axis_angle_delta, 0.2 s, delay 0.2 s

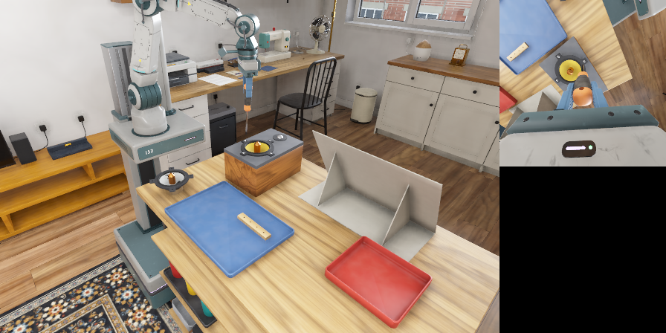R 463 249 348, 0 0 -100, -90 44 0, 31. Base. Camera 1314 -454 718, -65 54 -53, 64 77 0

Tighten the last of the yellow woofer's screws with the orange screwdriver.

position: -1.3 0.0 -1.1; rotation: 0.00 0.00 1.00 44.3; gripper: 2.2
base: 0.0 0.0 0.0
